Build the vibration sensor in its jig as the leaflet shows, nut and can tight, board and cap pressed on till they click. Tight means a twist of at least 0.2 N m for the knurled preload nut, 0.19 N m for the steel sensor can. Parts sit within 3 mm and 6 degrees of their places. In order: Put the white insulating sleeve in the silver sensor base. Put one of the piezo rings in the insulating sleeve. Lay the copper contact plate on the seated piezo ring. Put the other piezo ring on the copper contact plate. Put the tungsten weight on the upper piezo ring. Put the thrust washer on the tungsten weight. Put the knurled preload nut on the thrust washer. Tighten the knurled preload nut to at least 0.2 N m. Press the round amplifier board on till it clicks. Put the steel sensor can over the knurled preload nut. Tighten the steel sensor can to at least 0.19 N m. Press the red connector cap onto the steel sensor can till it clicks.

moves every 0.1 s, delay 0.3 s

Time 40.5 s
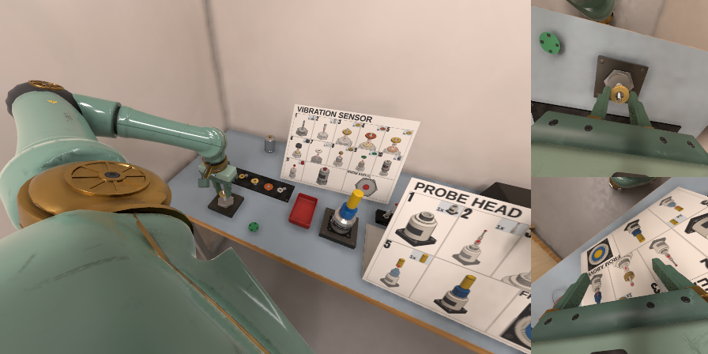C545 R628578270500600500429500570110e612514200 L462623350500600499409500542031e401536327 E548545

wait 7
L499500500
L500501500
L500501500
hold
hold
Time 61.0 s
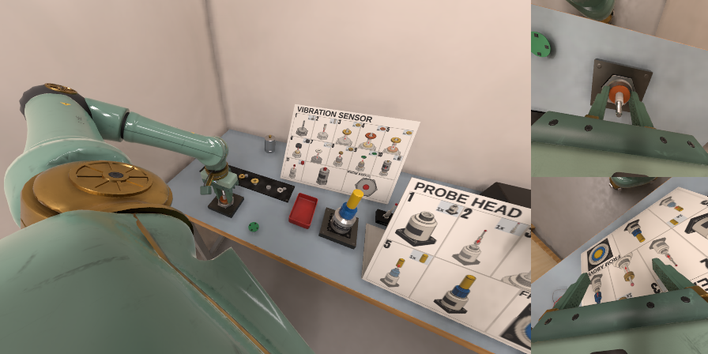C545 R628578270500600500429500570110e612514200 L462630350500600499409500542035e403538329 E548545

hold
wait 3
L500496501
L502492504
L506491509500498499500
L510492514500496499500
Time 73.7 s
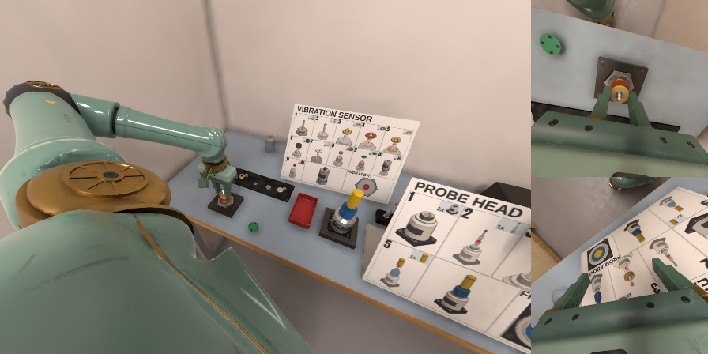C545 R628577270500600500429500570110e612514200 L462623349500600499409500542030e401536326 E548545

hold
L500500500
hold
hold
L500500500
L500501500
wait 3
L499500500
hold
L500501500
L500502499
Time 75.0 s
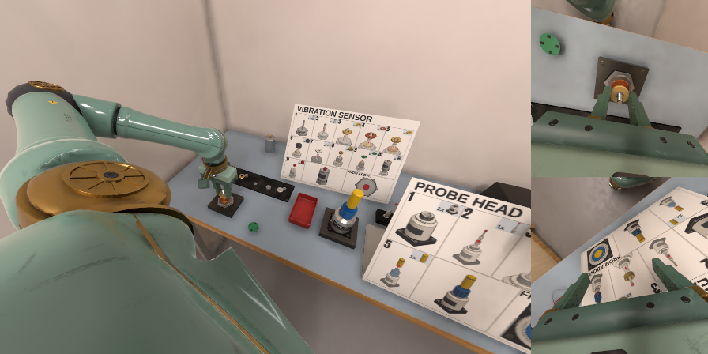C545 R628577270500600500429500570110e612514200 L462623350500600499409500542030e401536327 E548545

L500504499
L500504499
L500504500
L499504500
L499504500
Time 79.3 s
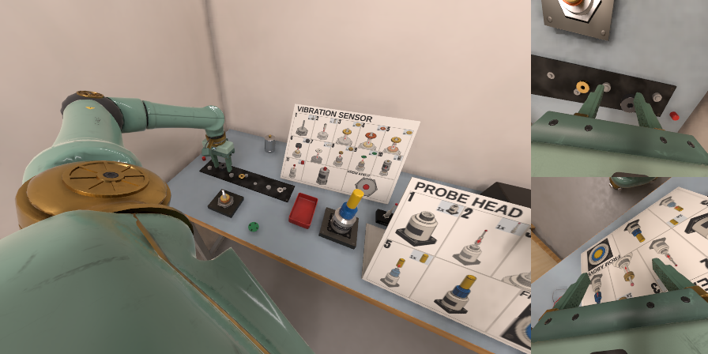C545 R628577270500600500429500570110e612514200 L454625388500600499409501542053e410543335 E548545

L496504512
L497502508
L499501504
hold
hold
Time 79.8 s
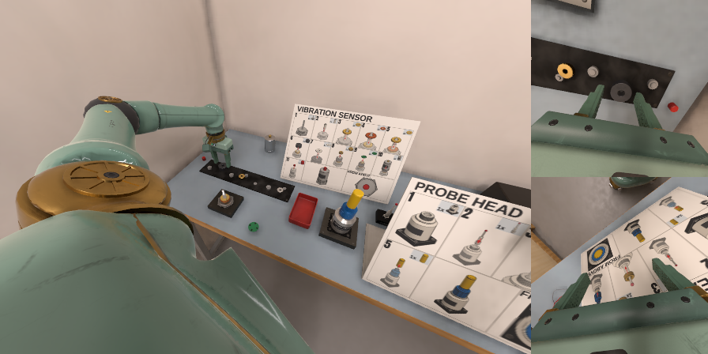C545 R628577270500600500429500570110e612514200 L451628397500600499409501542053e416547339 E548545

hold
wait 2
L500502500
L500504500
L500506500
L499507500
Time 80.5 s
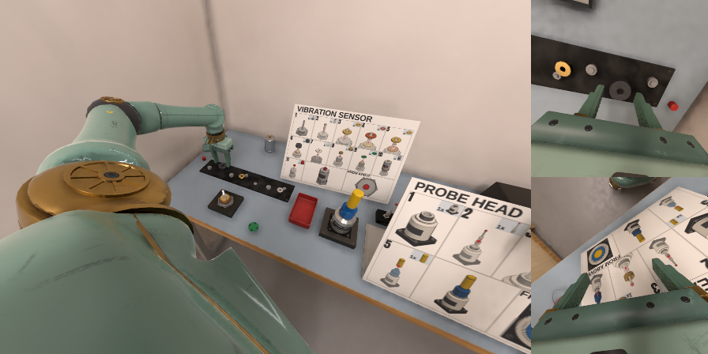C545 R628577270500600500429500570110e612514200 L452628397500600500409500542053e416547339 E548545

L499508500
L499508499
L500506499
L500505499
hold
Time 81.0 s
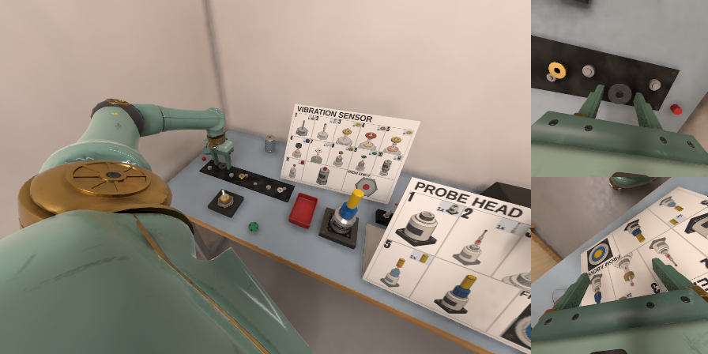C545 R628577270500600500429500570110e612514200 L451632398500600500409500542053e418548340 E548545

L499502499
hold
L499500500
hold
hold
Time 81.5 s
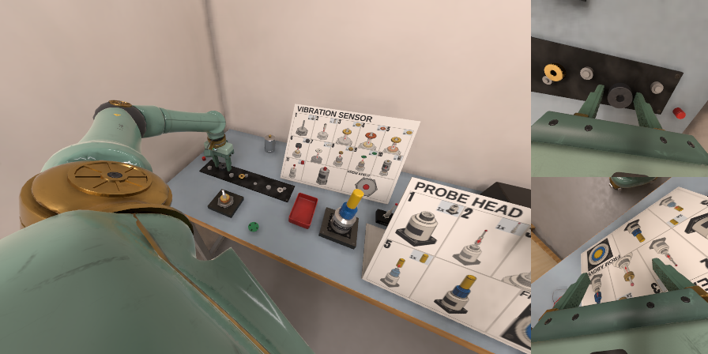C545 R628577270500600500429500570110e612514200 L451634397500600500409500542053e418549340 E548545

hold
L500500500500500500492
hold
L499499499500500500492
L499499499
L500499499500500500492
L500499500
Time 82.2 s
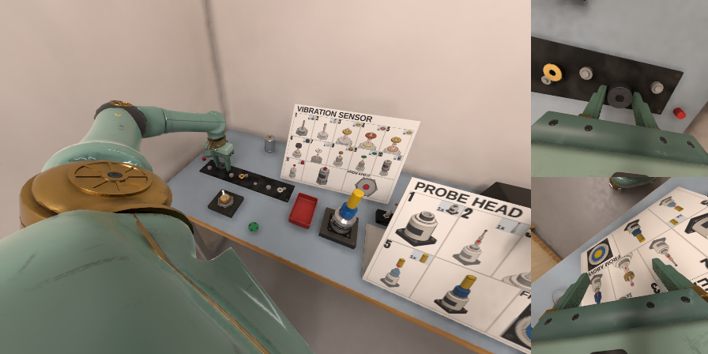C545 R628577270500600500429500570110e612514200 L451634398500600500409500542039e418549340 E548545

hold
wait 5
L500495499
L501491499
L501484498
L502479495
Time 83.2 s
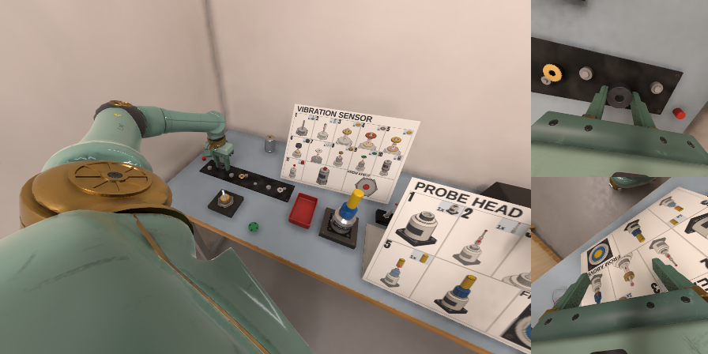C545 R628577270500600500429500570110e612514200 L451634397500600500409500542040e418549340 E548545

L502474489
L502473482
L503474478
L505477477
L506483474
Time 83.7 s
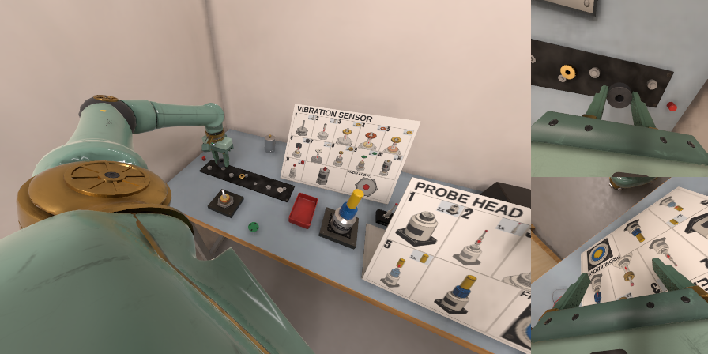C545 R628577270500600500429500570110e612514200 L452625394500600500409500542040e415546338 E548545

L506489470
L506491469
L506490469
L506490469e488495489
L506492470
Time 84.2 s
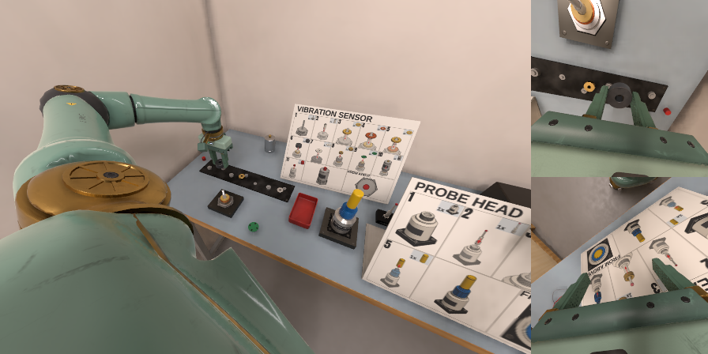C545 R628577270500600500429500570110e612514200 L455616381500600500409500542040e407539332 E548545

L507493469
L506495468
L506497469
L505500471
L504501474
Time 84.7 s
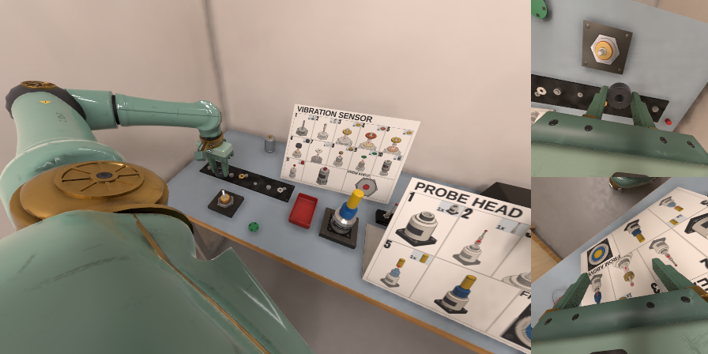C545 R628577270500600500429500570110e612514200 L458613365500600500409500542040e401536327 E548545

L504500479
L504499483
L503499486
L502499491
L501500495
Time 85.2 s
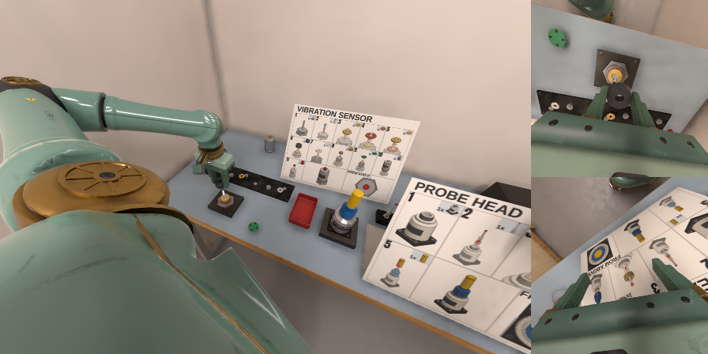C545 R628577270500600500429500570110e612514200 L461613352500600500409500542040e398533323 E548545

hold
hold
hold
hold
hold
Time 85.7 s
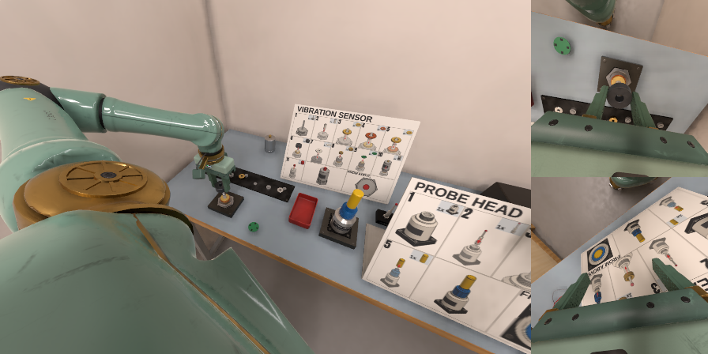C545 R628577270500600500429500570110e612514200 L461613349500600500409500542040e398533323 E548545

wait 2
L501499500
L501500500
L501501501
L501502500
L501503500
L501503500
L500503500
L500503500
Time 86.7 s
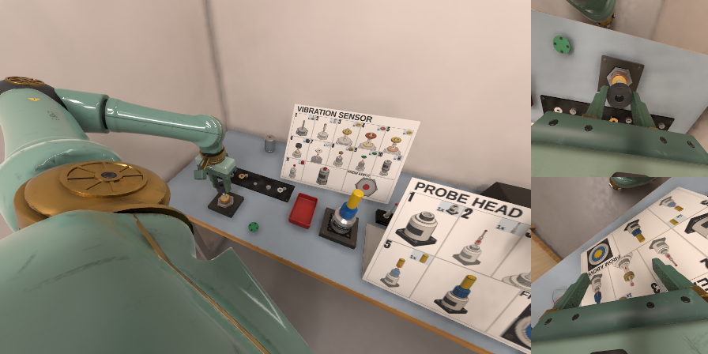C545 R628577270500600500429500570110e612514200 L462615349500600499409500542040e399534324 E548545

L500503500
L500503500
L500503500
L500503500
L500503499
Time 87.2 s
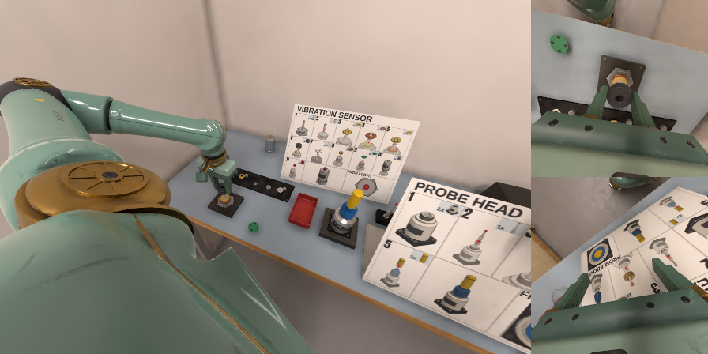C545 R628577270500600500429500570110e612514200 L462617350500600500409500542040e400534325 E548545

L499503499
L499503499
L500502500
L500501500
L500501500
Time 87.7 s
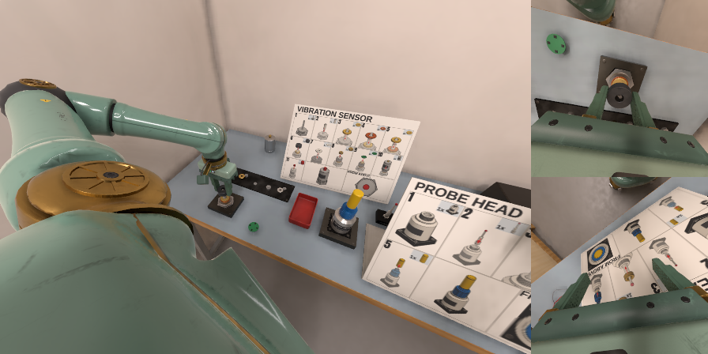C545 R628577270500600500429500570110e612514200 L462620350500600499409500542040e400535326 E548545

hold
L500500499
hold
hold
hold
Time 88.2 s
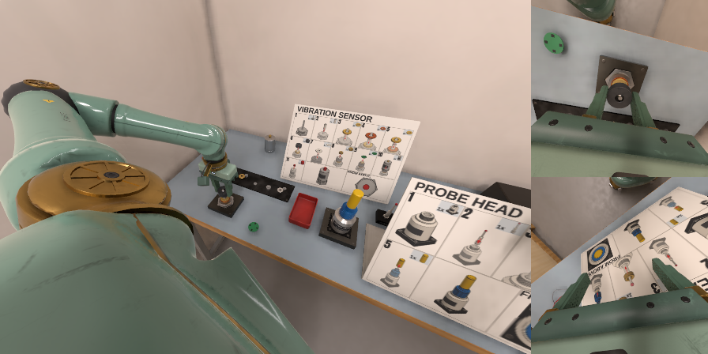C545 R628577270500600500429500570110e612514200 L462621350500600500409500542040e401535326 E548545

hold
hold
hold
L499499499
L499500498
hold
hold
L500499499
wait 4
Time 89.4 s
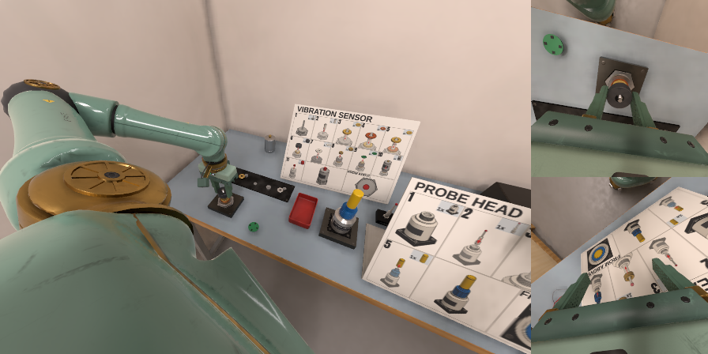C545 R628577270500600500429500570110e612514200 L462622349500600500409500542040e401535326 E548545

hold
L499499500
hold
L499499500
L499499500
hold
L500500500
L500500500
hold
L500499499
L500500499
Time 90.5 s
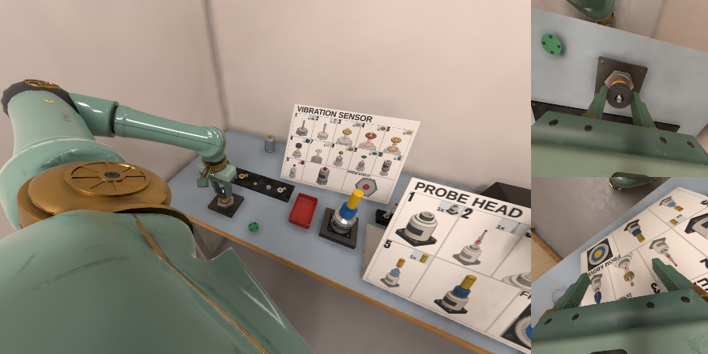C545 R628577270500600500429500570110e612514200 L462622350500600500409500542040e401535326 E548545

L500501499
L500501499
L499502499
L499502500
L499502500
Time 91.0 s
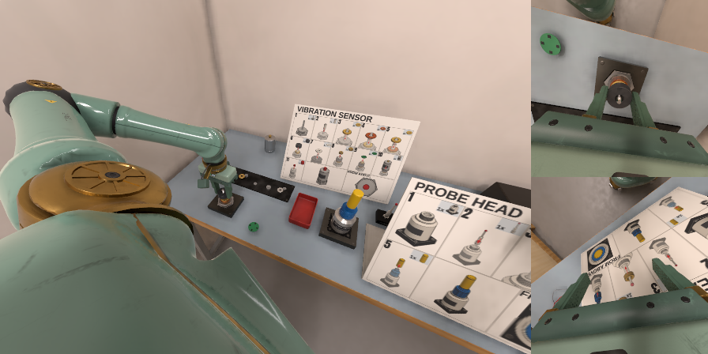C545 R628577270500600500429500570110e612514200 L462623350500600500409500542040e401536326 E548545

L499502499
L499502499
L499502499
hold
L500500500
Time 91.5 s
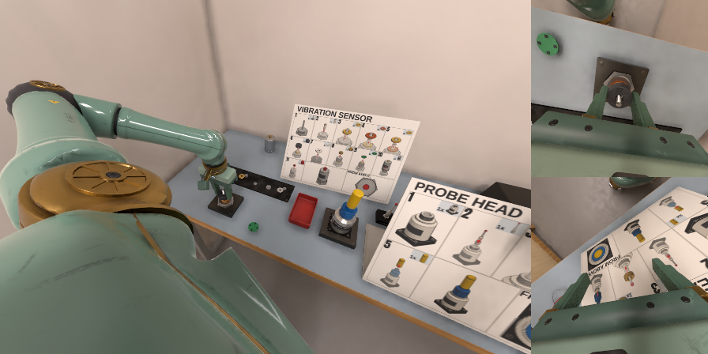C545 R628578270500600500429500570110e612514200 L462625350500600500409501542040e401536327 E548545

hold
L499500500
hold
L500500500
hold
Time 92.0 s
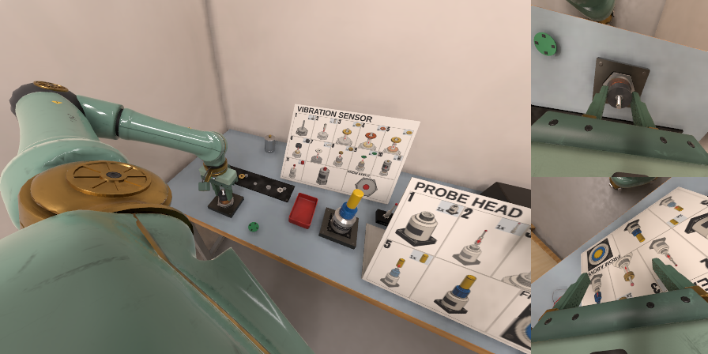C545 R628577270500600500429500570110e612514200 L462626350500600500409500542040e402536327 E548545

L500499500
hold
hold
hold
hold
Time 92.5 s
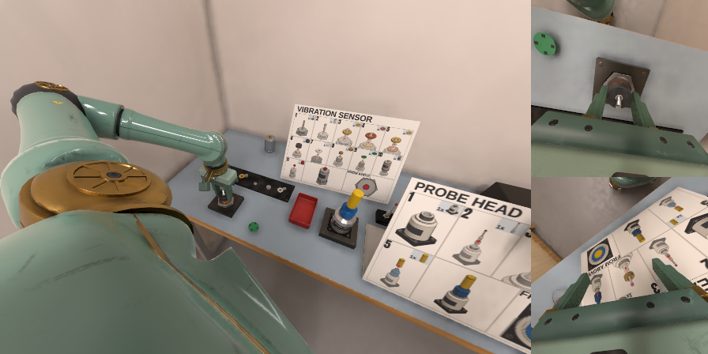C545 R628577270500600500429500570110e612514200 L462626350500600500409500542040e402536328 E548545

hold
L500499499
L501500499500500500514
hold
hold
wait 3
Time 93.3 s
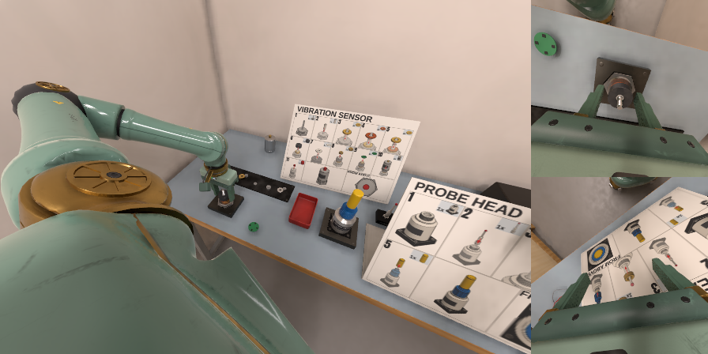C545 R628577270500600500429500570110e612514200 L462626350500600500409500542054e402537328 E548545

L500495500
L501491501500501499500
L504487504500502499500
L507486507500503500500
L515490512500505500500
L522494517500508500500
L528499514500509500500
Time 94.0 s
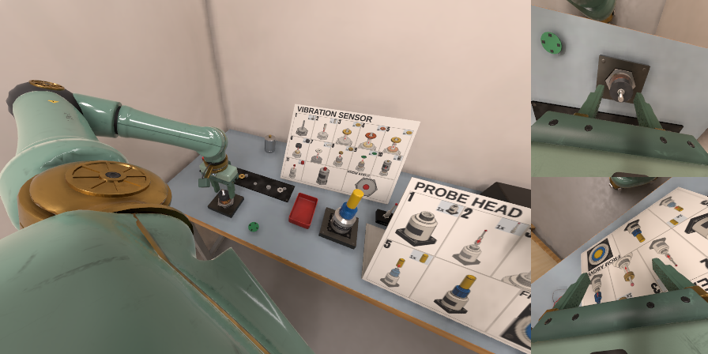C545 R628577270500600500429500570110e612514200 L463622351501600500410501544054e401536327 E548545

L531503509500510500492
L531505506500510500500
L530506506501510500492
L531505507501510500500
L533503507501510500497
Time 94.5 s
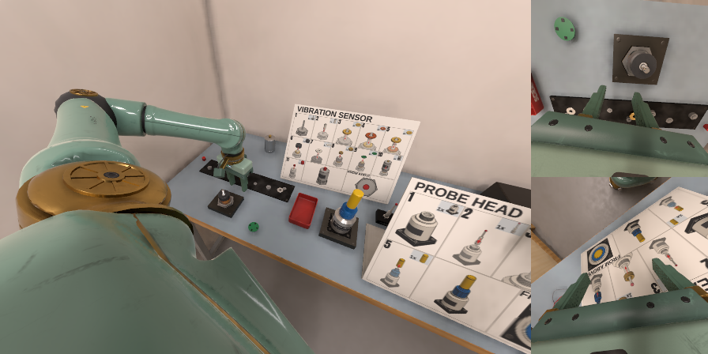C545 R628578270500600500429500570110e612514200 L476621357501600499418501557046e409542334 E548545

L533502506500510500500
L531502505500510500500
L531502504501510500500
L531503504501509500500
L528508505500508499500
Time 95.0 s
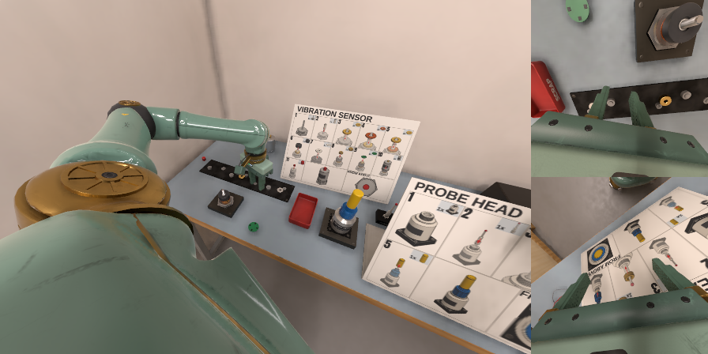C545 R628578270500600500429500570110e612514200 L493623361500600499430501571036e423550343 E548545

L524513505500506499500e524509506
L520514505501505500500
L518511506501504500500
L514509504500503500500
L510507503500502499500
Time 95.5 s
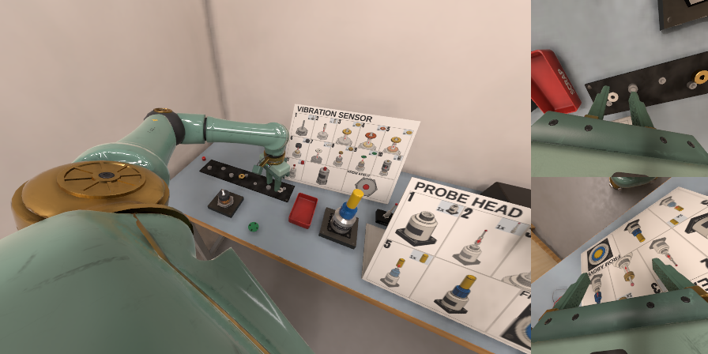C545 R628577270500600500429500570110e612514200 L508628364500600499441500581036e439557347 E548545

L506505501
L504503501501501500500
hold
hold
hold
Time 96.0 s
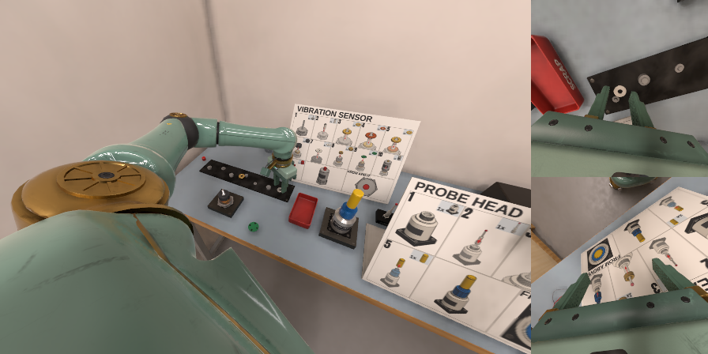C545 R628577270500600500429500570110e612514200 L513632365501600499444501583036e444560348 E548545

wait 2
L500500499
L499502499
L499503499
L499503500499500500500
L499503501
L499503501
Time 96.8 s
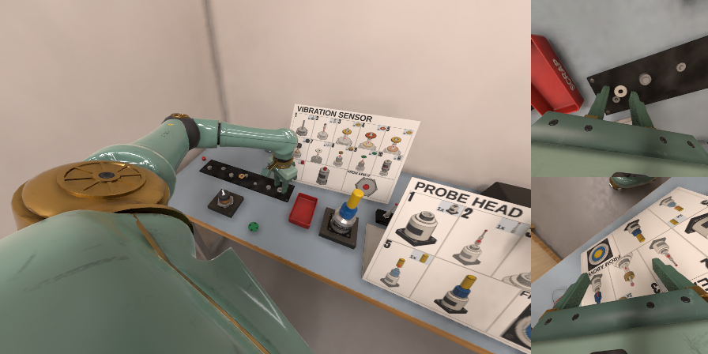C545 R628577270500600500429500570110e611514200 L513633365500600500445500583036e445560348 E548545

L499503500
L499502500
L500502500
hold
L500501499
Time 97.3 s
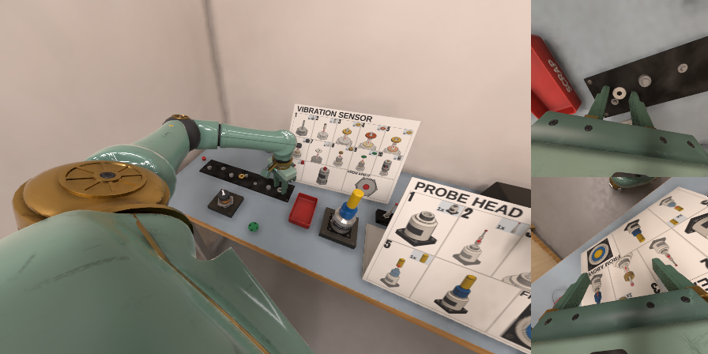C545 R628577270500600500429500570110e612514200 L513634366500600499445501583036e445561348 E548545

hold
hold
L500500500
L500501500
hold
L500500500
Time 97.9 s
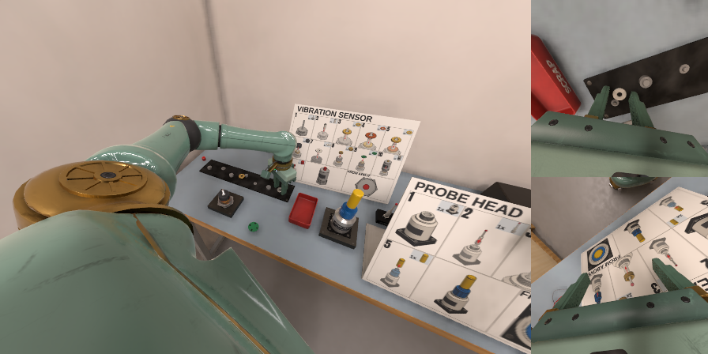C545 R628577270500600500429500570110e612514200 L513635366500600499445501583036e445561348 E548545

hold
L500501500
hold
L500500500
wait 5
L500500500500500500496
hold
L500500500500500500496
hold
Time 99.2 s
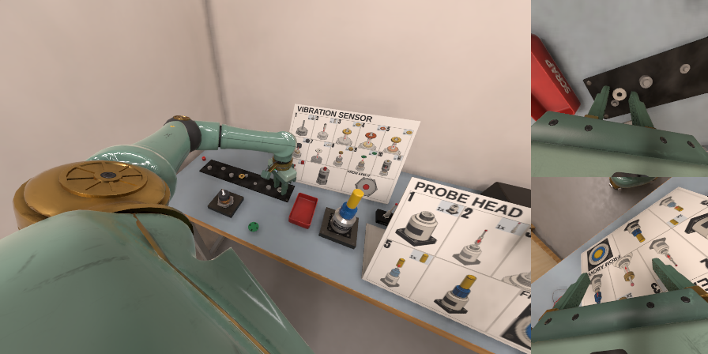C545 R628577270500600500429500570110e612514200 L513635366500600499445501583036e445561348 E548545

L499500500500500500496
hold
L500500500500500500496
hold
L500500500500500500496
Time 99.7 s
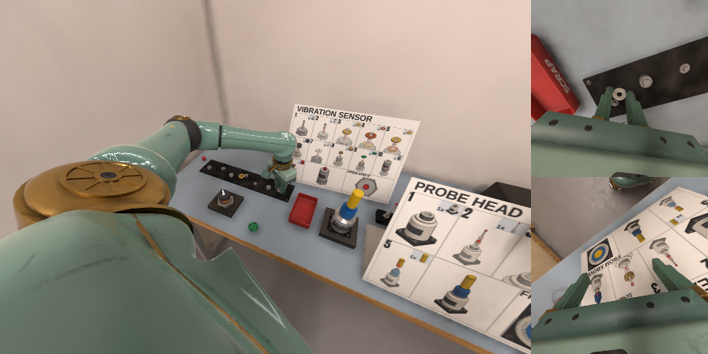C545 R628577270500600500429500570110e611514200 L513635366500600499445501583023e445561348 E548545

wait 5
L500498500
L500497500
L500495499
L500493499
L500491499
L499489499
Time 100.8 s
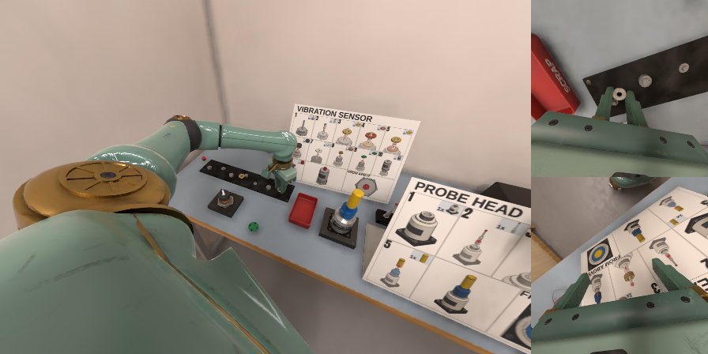C545 R628577270500600500429500570110e612514200 L513635366500600499445501583023e445561348 E548545

L495485499500499500500
L490482498500496500500
L485480495500493500500
L480479493500492500500
L476480492500491500500
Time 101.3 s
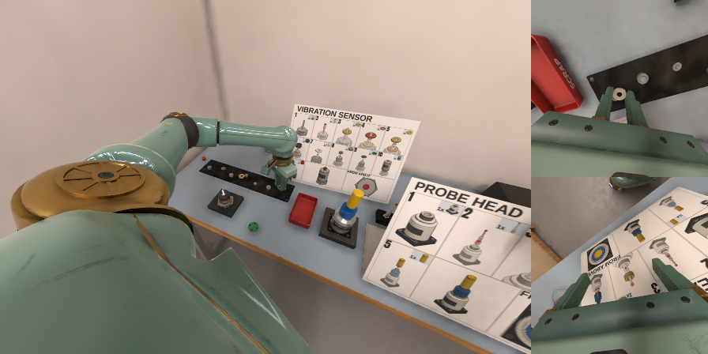C545 R628577270500600500429500570110e611514200 L512630366500600499444501583023e444559348 E548545

L473483491499490500500
L471488490499490500500
L469492489499490500500
L468493489500489501500
L468492489500489501500
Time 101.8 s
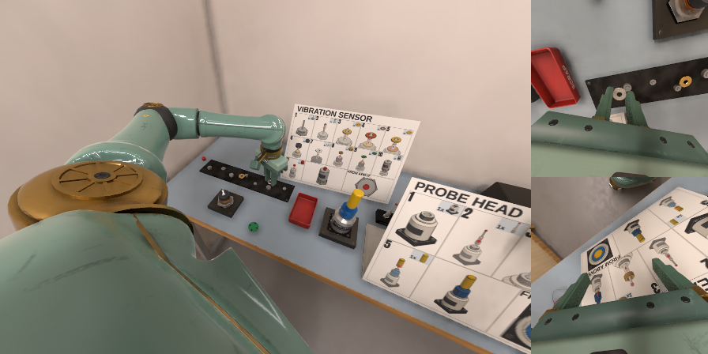C545 R628577270500600500429500570110e612514200 L501619362501600500431501572023e429551345 E548545

L468492489499489500500
L469493489499490500500
L469495490499491500500
L468498490500493500500
L470499490500494500500
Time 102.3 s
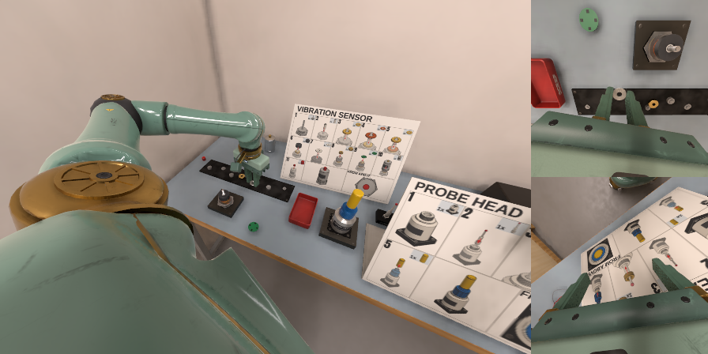C545 R628577270500600500429500570110e612514200 L486616357501600500419501559023e417545340 E548545

L473500490500495500500
L475500492499495501500
L479500494499496501500
L484500496500497500500
L487501497500498500500
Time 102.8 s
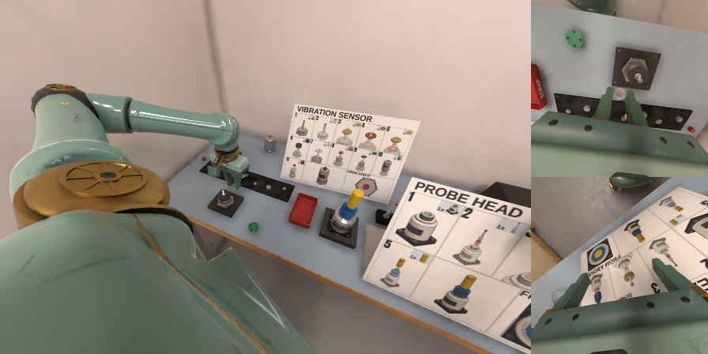C545 R628577270500600500429500570110e612514200 L470614352501600500412501548023e404538330 E548545

L491501498500498500500
L495501498
L497500499
hold
hold
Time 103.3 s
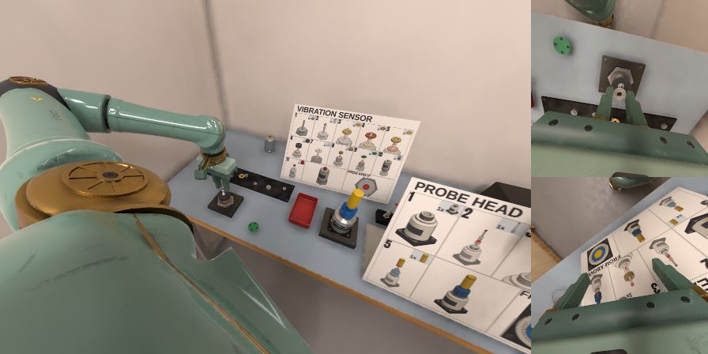C545 R628577270500600500429500570110e612514200 L462615350501600499410501543023e399534325 E548545

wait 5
L501500500
L501501500
hold
L500501500
L500501500
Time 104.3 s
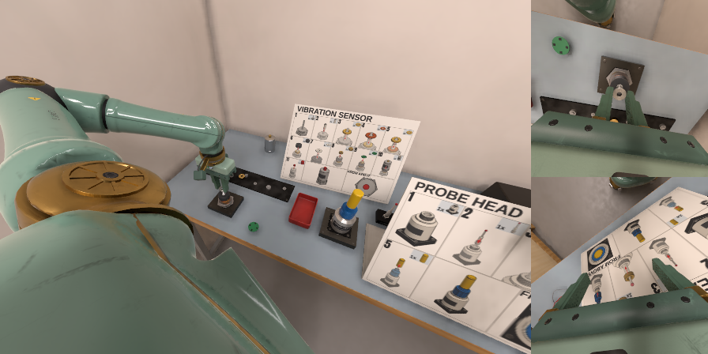C545 R628577270500600500429500570110e612514200 L462615349501600499410501543023e399533324 E548545

hold
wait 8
L500500500
L499501500
hold
L500500500
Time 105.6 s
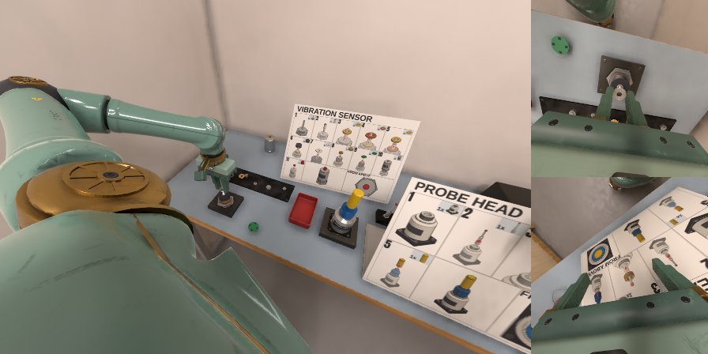C545 R628577270500600500429500570110e612514200 L462616350500600499410501543023e399534324 E548545

L500500500
hold
hold
L500501500
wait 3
L500501499
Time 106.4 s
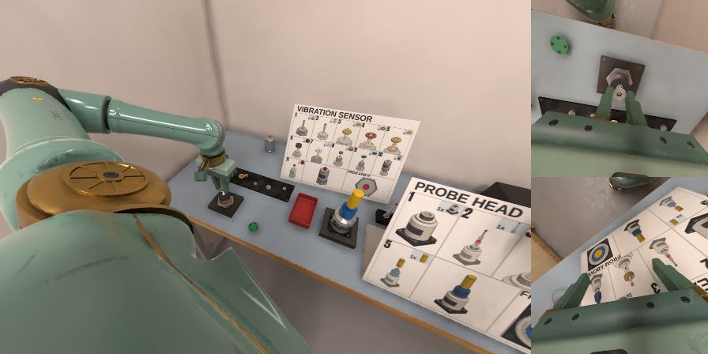C545 R628577270500600500429500570110e612514200 L462616350501600499410501543023e399534325 E548545

hold
hold
L500500500
hold
L499500500
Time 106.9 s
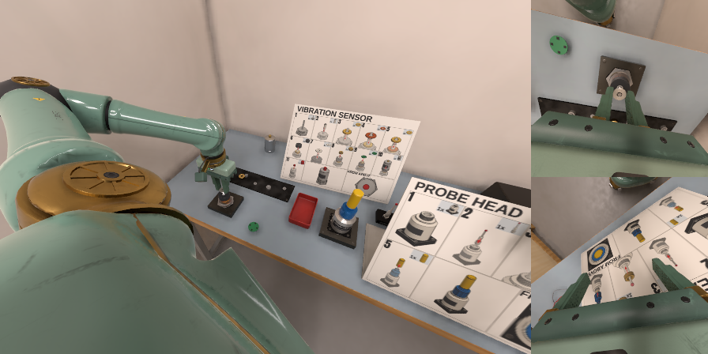C545 R628577270500600500429500570110e612514200 L462617350500600499410501543023e400534325 E548545

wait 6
L500500499
L500501499
hold
L500501500
L500502500
L500502500
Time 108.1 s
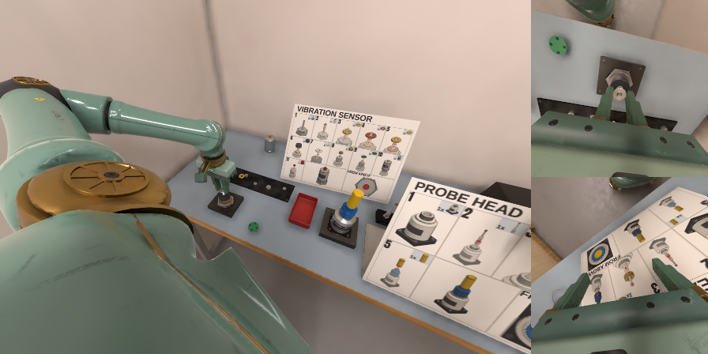C545 R628577270500600500429500570110e612514200 L462617349500600499410501543023e400534325 E548545

L500502500
L500503500
L500503500
L500503499
L500504499
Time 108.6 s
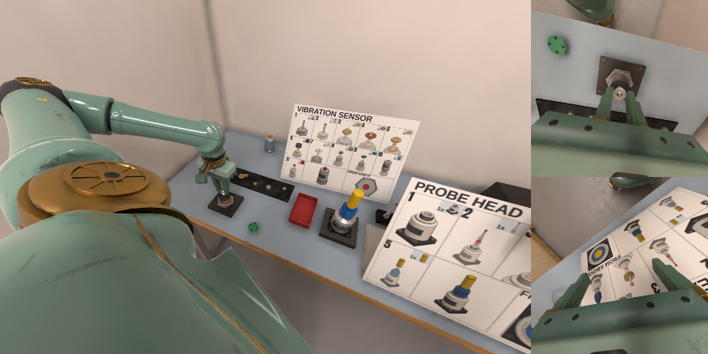C545 R628577270500600500429500570110e612514200 L462619350500600499410501543023e400534325 E548545

L499504500
L499503500
L500503500
L500503500
L500502499
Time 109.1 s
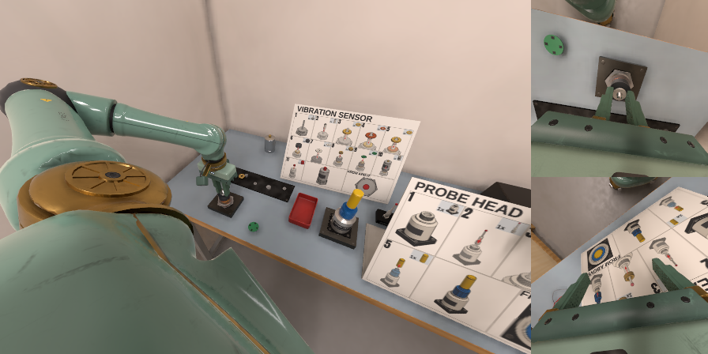C545 R628577270500600500429500570110e612514200 L462621350500600499410501543023e400535326 E548545

L500501499
hold
hold
L500501500
hold
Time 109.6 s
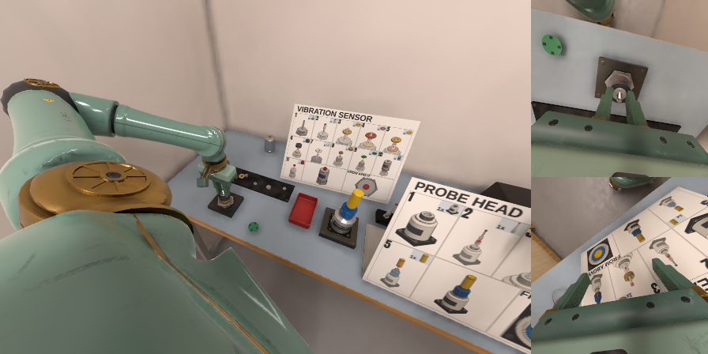C545 R628577270500600500429500570110e612514200 L462622350501600499410501543023e401535326 E548545

L500500500
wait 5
L500500500500500500517
hold
hold
hold
